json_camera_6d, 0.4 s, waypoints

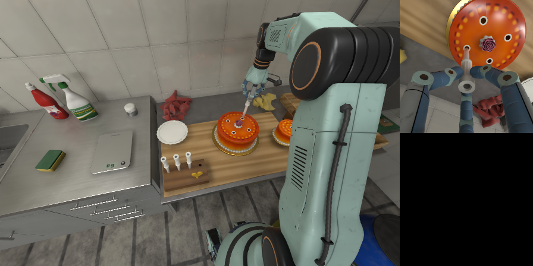R 239 -172 683, 0 62 78, -98 17 -14, 13, tips 0 -14 145, 13 7 145, -13 8 145. Base. Camera 686, 0 -62 -79
{"arm": {"position": [0.239, -0.172, 0.683], "rotation": [0.220, 0.766, -0.604, -0.976, 0.171, -0.138], "gripper": 0.013, "thumb": [0.000, -0.014, 0.145], "index": [0.013, 0.007, 0.145], "middle": [-0.013, 0.008, 0.145]}, "base": [0.000, 0.000, 0.000]}

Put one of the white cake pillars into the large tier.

{"arm": {"position": [0.239, -0.144, 0.716], "rotation": [0.220, 0.766, -0.604, -0.976, 0.171, -0.138], "gripper": 0.000, "thumb": [0.000, -0.009, 0.143], "index": [0.004, 0.003, 0.141], "middle": [-0.005, 0.003, 0.141]}, "base": [0.000, 0.000, 0.000]}
